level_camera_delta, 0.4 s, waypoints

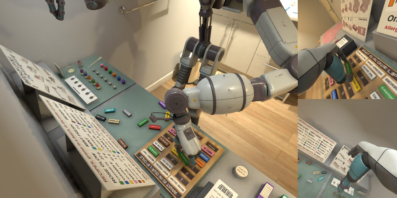R -277 237 711, 0 100 0, -71 0 -70, 119, tips 21 -13 152, 30 130 154, 6 130 155. L 115 700 346, -1 100 0, -52 -1 85, 33, tips 21 -21 153, 21 -94 155, 9 -56 79. Camera 782, -3 71 70, 100 4 0

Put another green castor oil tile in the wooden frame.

R500499500500500500500 L536526481500477499485t501485498i502515498m500500500
